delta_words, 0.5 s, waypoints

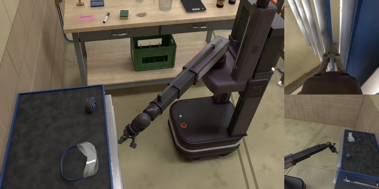R -113 1217 840, -62 78 -11, -77 -63 -10, 0. Camera 2041, 0 72 70, 100 0 0

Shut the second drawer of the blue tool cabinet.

R right 15 away 3 tipaway 0 open 1
